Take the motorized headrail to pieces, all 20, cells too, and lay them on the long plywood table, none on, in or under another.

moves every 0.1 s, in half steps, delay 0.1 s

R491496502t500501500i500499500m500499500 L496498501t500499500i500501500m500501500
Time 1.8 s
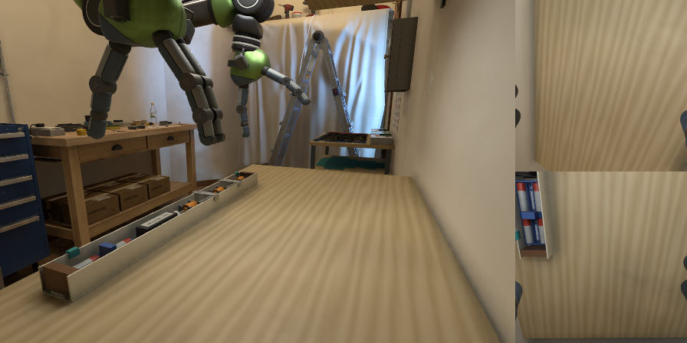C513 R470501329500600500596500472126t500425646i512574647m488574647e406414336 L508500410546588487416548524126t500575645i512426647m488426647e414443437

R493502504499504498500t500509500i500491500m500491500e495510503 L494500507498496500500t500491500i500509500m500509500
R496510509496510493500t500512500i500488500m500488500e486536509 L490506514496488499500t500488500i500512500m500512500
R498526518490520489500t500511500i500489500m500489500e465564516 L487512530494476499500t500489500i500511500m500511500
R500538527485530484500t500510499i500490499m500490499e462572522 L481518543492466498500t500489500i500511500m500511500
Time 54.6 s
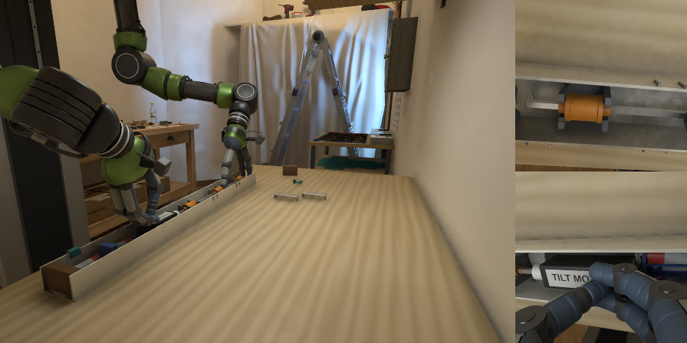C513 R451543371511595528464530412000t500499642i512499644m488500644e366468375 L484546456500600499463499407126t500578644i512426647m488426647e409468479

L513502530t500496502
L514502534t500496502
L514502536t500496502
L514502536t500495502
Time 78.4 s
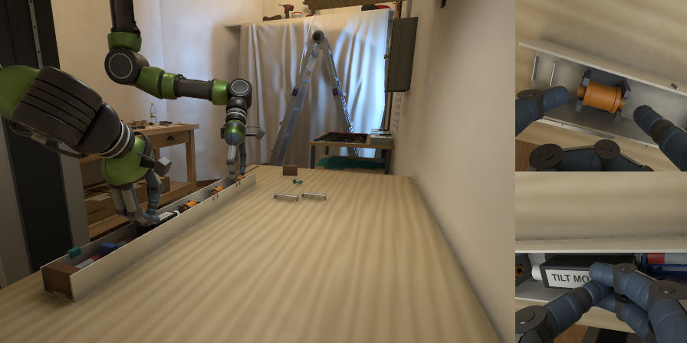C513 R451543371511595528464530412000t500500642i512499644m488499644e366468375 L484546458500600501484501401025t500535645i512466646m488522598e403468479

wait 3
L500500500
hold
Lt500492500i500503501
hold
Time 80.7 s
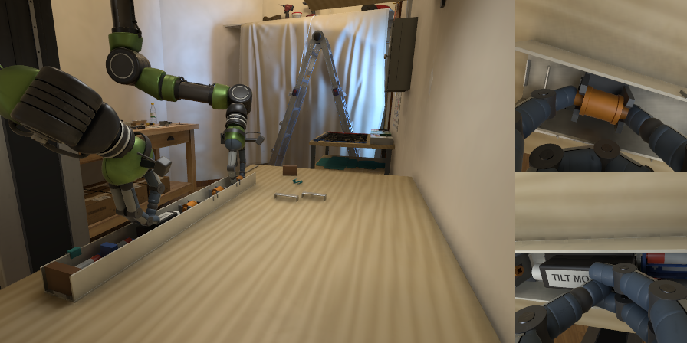C513 R451543371511595528464530412000t500500642i512499644m488499644e366468375 L484547458500600500484500401011t500526645i512474649m488522598e404468479

L500464500
L500460500
L500460498
L500470498
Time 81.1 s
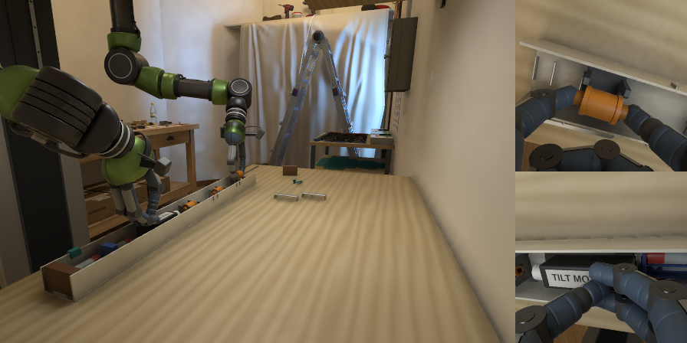C513 R451543371511595528464530412000t500500642i512499644m488499644e366468375 L484542459500600500484500401011t500525645i512473649m488522598e402468479

hold
hold
hold
hold
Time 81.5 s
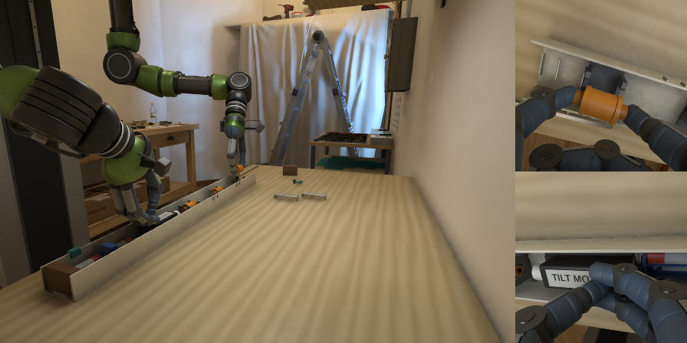C513 R451543371511595528464530412000t500500642i512499644m488499644e366468375 L484539458500600500484500401011t500525645i512473649m488522598e402468479

L510498519
L518494544
L533490578
L542490605500502502500
L551492621
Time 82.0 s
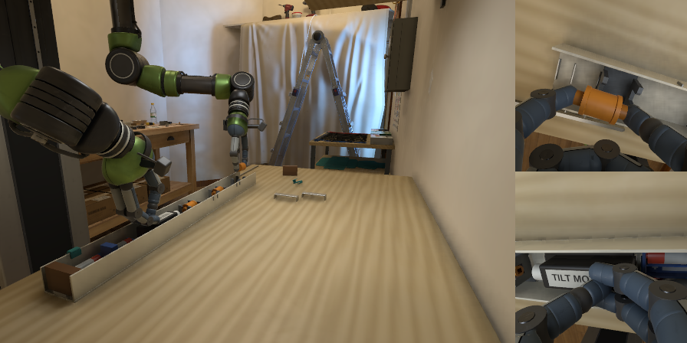C513 R451543371511595528464530412000t500500642i512499644m488499644e366468375 L488538469500600500484500401011t500525645i512473649m488522598e406468479

L554496626
L547512612
L538532591
L521554557
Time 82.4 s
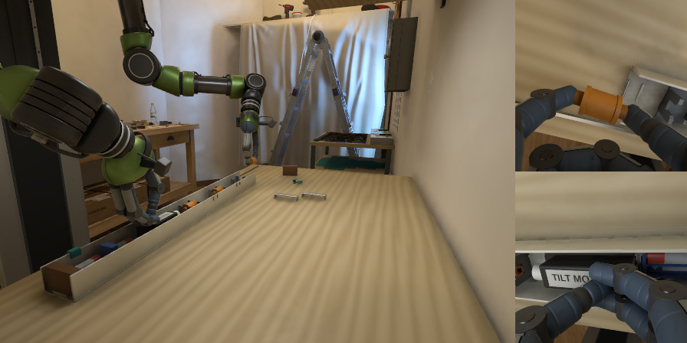C513 R451543371511595528464530412000t500500642i512499644m488499644e366468375 L495538486500600499483499401011t500525645i512473649m488522598e417467482

L512566528
L502560507
L500546500
L500528500
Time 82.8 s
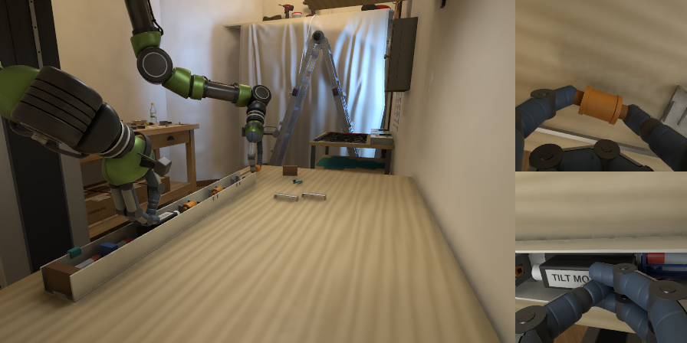C513 R451543371511595528464530412000t500500642i512499644m488499644e366468375 L497549491499600500483500401011t500525645i512473649m488522598e422466484

hold
hold
L499500498
hold
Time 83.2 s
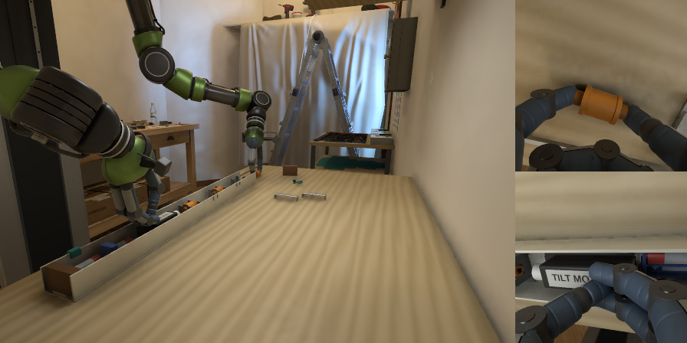C513 R451543371511595528464530412000t500500642i512499644m488499644e366468375 L497550491499600500483500401011t500525645i512473649m488522598e423466484

L499500498
hold
Lt500508500i500494500
hold
Lt500508500i500493500
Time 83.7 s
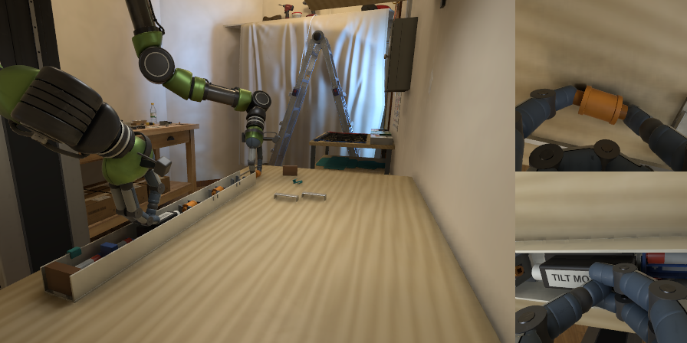C513 R451543371511595528464530412000t500500642i512499644m488499644e366468375 L497550491499600500483500401015t500528645i512471649m488522598e423466484

Lt500507500
Lt500503501i500498499
Li500498499
hold
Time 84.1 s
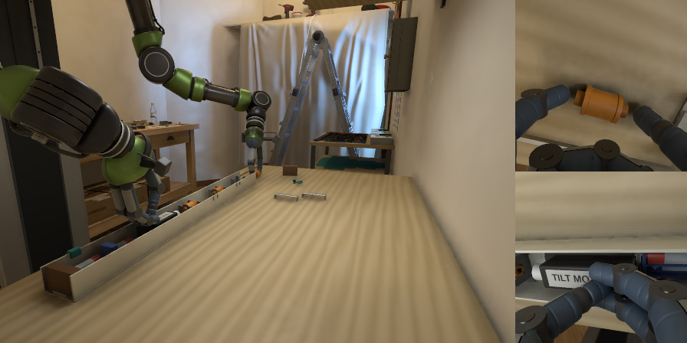C513 R451543371511595528464530412000t500500642i512499644m488499644e366468375 L497551491499600500483500401025t500535646i512465647m488522598e423466484

Li500499499
Li500500499
hold
Li500500499
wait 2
L500480498
L499458496
L496434485
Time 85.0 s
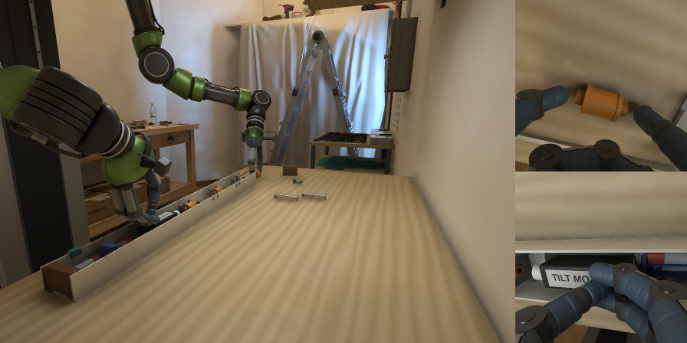C513 R451543371511595528464530412000t500500642i512499644m488499644e366468375 L497547491500600500483500401025t500535646i512466647m488522598e422466484

L487422468
L474438436
L461462404
L453484381
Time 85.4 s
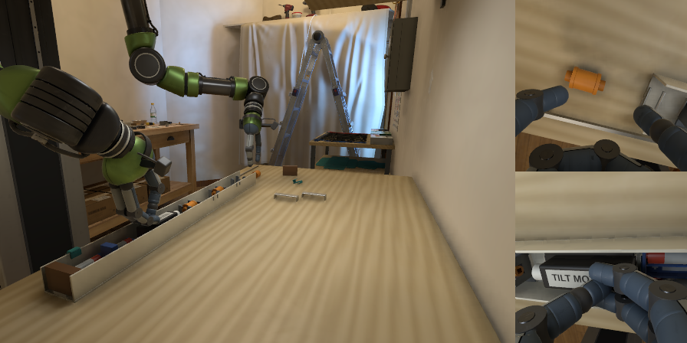C513 R451543371511596528464530412000t500500642i512499644m488499644e366468375 L494538483500600500483500401025t500535646i512466647m488522598e414467481

L450492375
L449496372
L448496374
L448498374
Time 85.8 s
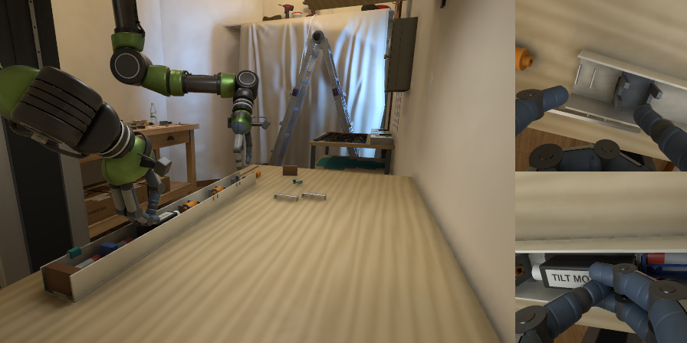C513 R451543371511595528464530412000t500500642i512499644m488499644e366468375 L486537462499600501483501401025t500535646i512466647m488522598e404468479

L448498374
L449498372
L450498375
L454508386
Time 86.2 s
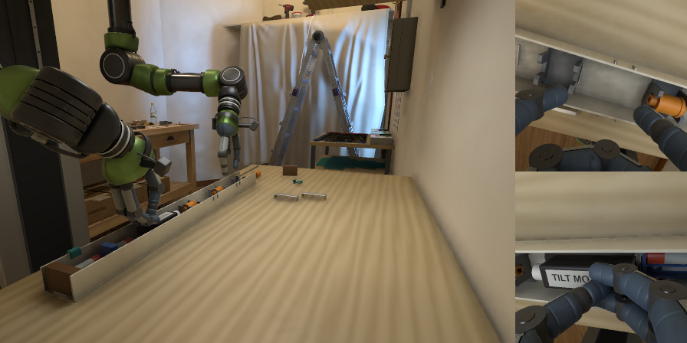C513 R451543371511595528464530412000t500500642i512499644m488499644e366468375 L477536442499600501483501401025t500535646i512466647m488522598e399468481

L462520402
L475540434
L488554464
L495556486
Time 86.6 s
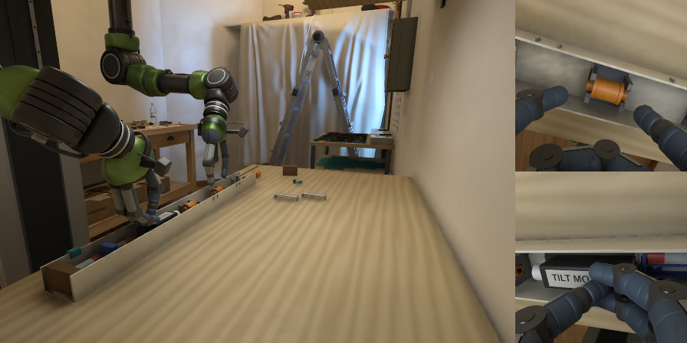C513 R451543371511595528464530412000t500500642i512499644m488499644e366468375 L472541429499600501483501401025t500535646i512466647m488522598e399468481

L499546496
L500528498
hold
hold
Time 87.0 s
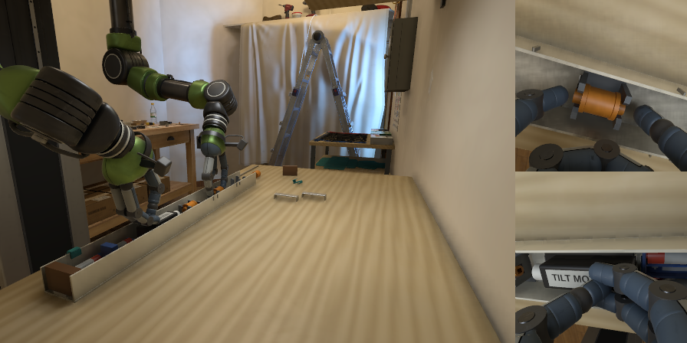C513 R451543371511595528464530412000t500500642i512499644m488499644e366468375 L472547429499600500483500401025t500535646i512466647m488522598e401468481

L500502500
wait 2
Lt500492500i500504501
hold
Lt500492499
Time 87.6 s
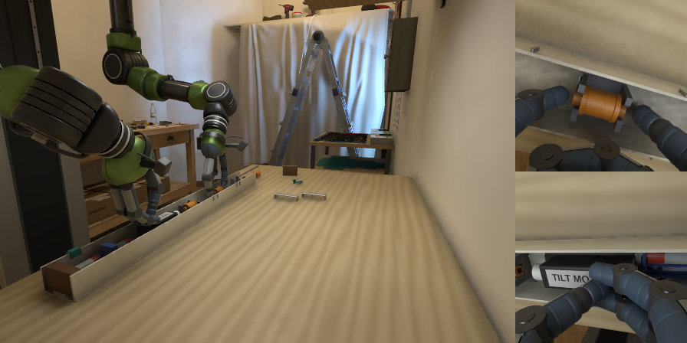C513 R451543371511595528464530412000t500500642i512499644m488499644e366468375 L472547429499600500483500401019t500530646i512468647m488522598e400468481

Lt500495500i500505501
Li500505501
Li500505500
Li500507500
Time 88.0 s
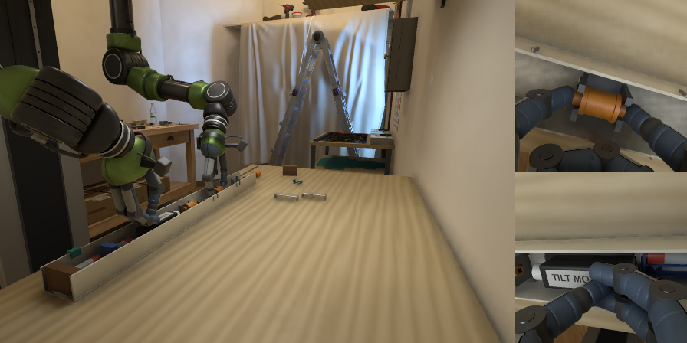C513 R451543371511595528464530412000t500500642i512499644m488499644e366468375 L472547429499600500483500401013t500526646i512471648m488522598e400468481

Lt500498499i500507499
Lt500497499
Lt500496498
Lt500495498
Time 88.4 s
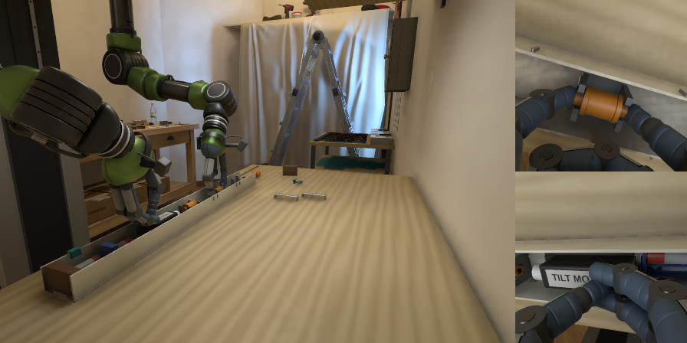C513 R451543371511595528464530412000t500500642i512499644m488499644e366468375 L472547429499600500483500401012t500526646i512473649m488522598e400468481

Lt500495498
hold
hold
L500494500
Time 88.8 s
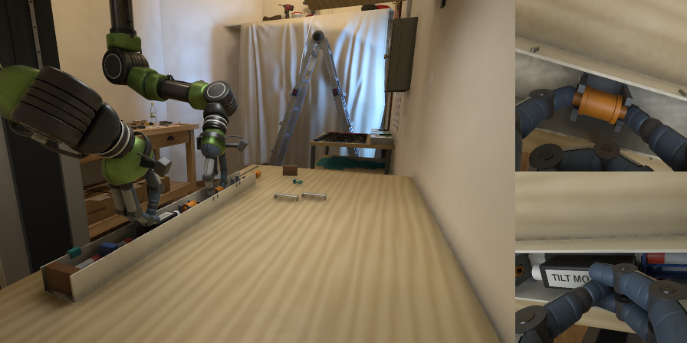C513 R451543371511595528464530412000t500500642i512499644m488499644e366468375 L472547429499600500483500401011t500525645i512473649m488522598e400468481

L500488500
L500476500
L500466500
L500458498
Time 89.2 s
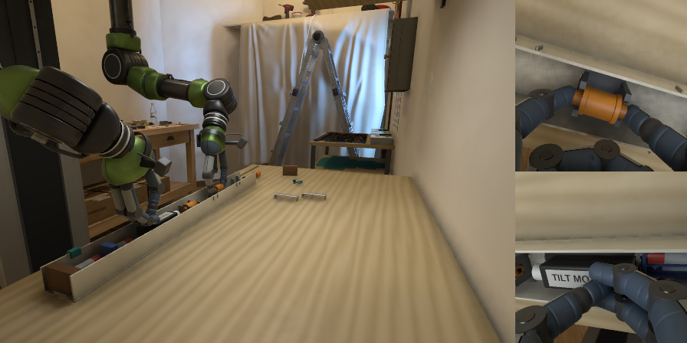C513 R451543371511595528464530412000t500500642i512499644m488499644e366468375 L472544429500600500483500401011t500525644i512472649m488522598e400468481

L500458498
L500470498
hold
hold
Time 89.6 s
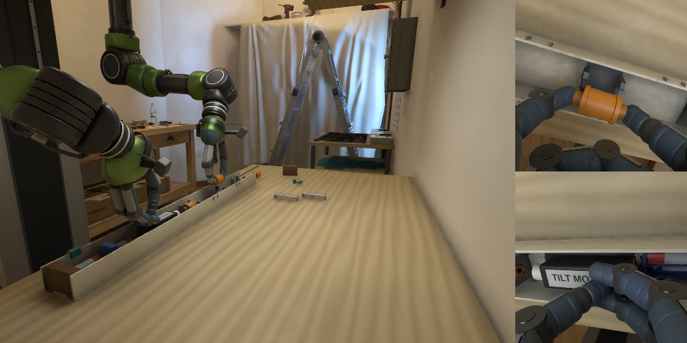C513 R451543371511595528464530412000t500500642i512499644m488499644e366468375 L472539429500600500483500401011t500525644i512472649m488522598e399467482

hold
hold
L517498514
L535496533
L562492560
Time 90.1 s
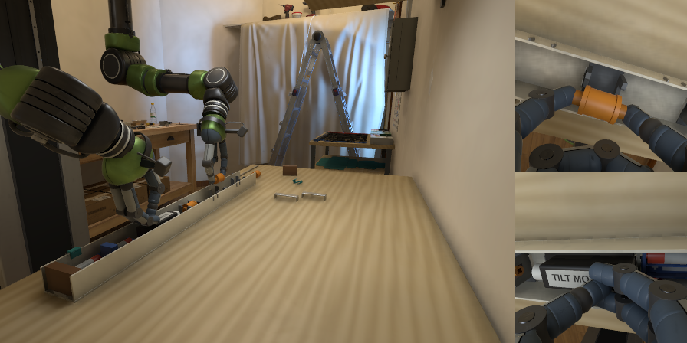C513 R451543371511595528464530412000t500500642i512499644m488499644e366468375 L475538432499600500483500401011t500525644i512472649m488522598e399468481

L581490581
L594490597
L601492603500498498500
L602496605
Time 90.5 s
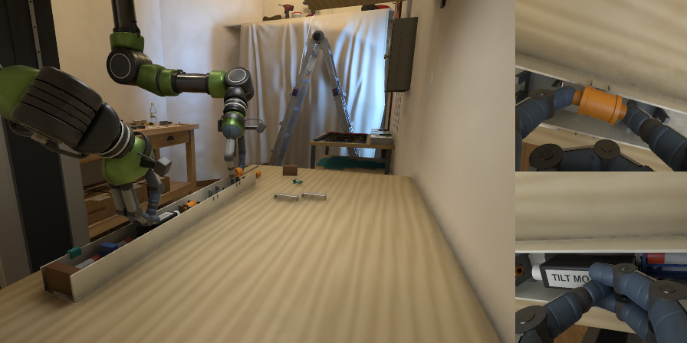C513 R451543371511595528464530412000t500500642i512499644m488499644e366468375 L490537447500600499483499401011t500525644i512472649m488522598e408468478

L598500604
L587514591
L569532572
L544554546
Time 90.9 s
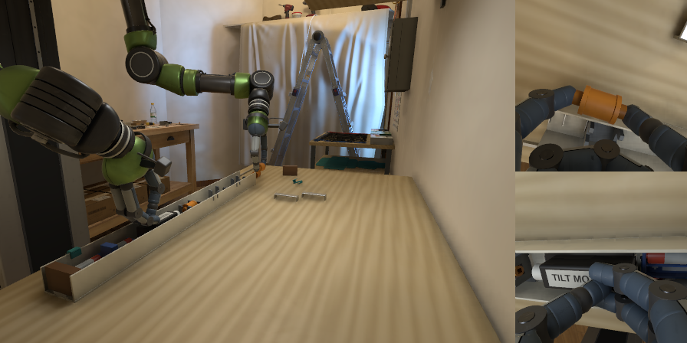C513 R451543371511595528464530412000t500500642i512499644m488499644e366468375 L503539461500600499484499401011t500525644i512472649m488522598e421466479

L521566522
L507562506
L502548500
hold
